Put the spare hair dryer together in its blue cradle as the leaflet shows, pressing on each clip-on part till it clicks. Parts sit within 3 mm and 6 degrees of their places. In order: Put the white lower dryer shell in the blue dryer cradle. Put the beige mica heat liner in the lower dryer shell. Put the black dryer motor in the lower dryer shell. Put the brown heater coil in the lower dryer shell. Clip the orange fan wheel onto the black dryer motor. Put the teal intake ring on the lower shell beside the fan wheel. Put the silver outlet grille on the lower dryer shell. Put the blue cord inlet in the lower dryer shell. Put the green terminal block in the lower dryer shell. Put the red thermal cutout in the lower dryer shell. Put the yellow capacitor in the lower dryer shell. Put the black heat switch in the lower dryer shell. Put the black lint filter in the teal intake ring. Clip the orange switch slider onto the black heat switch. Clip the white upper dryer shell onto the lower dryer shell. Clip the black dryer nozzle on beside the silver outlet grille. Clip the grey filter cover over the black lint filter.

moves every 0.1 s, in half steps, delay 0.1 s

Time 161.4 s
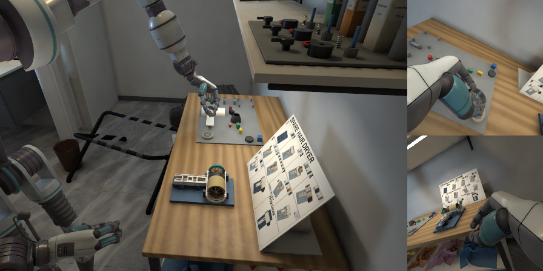C534 R433664368540549577591475469006t522545653i530571655m506571654e285630287 L509644524509571430416468457026t521475653i522411655m509444579e425500548

L498478391512522503500
L497482412509516501500
L499488436507510500500e487506511
L498492450505508499500e474524524
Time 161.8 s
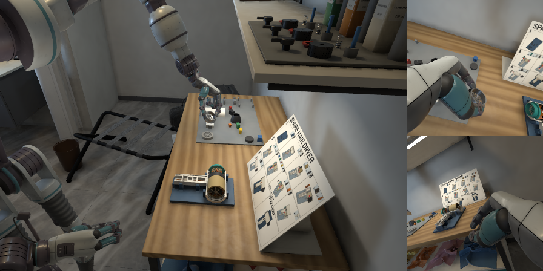C534 R433664368540549577591475469006t522545653i530571655m506571654e285630287 L509640505500576435411470465026t521475653i522411655m509444579e423499549

L497492451505510499500e461542535
L497490447505510499500e454554542
L497490442508508498500e467550532
L497492440509508496500
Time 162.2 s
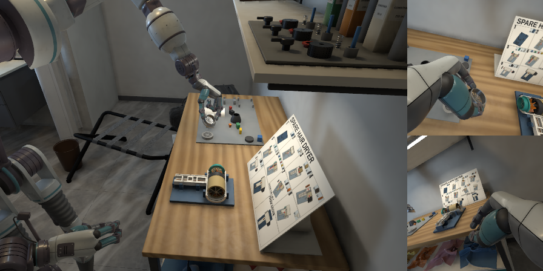C534 R433664368540549577592475469006t522545653i530571655m506571654e285630286 L508639494496579438409472470026t521475653i522411655m509444579e415507556

L498492441509508496500
L498490422514510497500
L494488401517512494500
L495488388521514492500
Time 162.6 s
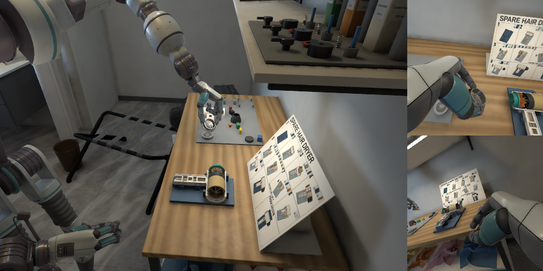C534 R433664368540549577591475469006t522545653i530571655m506571654e285630287 L508637480495584446406477474026t521475653i522411655m509444579e413517560

L496488386524514491500
L496492386524514491500
L499494390525514489500
L499500397527514490500e542672457
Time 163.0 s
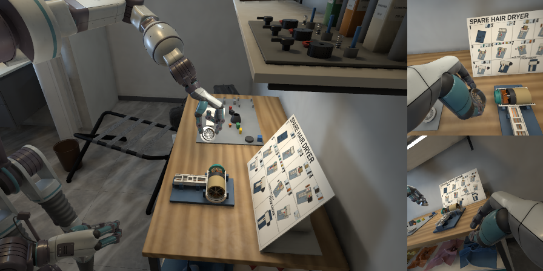C534 R433664368540549577591475469006t522545653i530571655m506571654e285630287 L507635457496592461403487480026t521475653i522411655m509444579e417540560

L501504401528512491500e551666438
L501508401529512494500e561654418
L504516400534512494500e572638399
L509520400535514496500
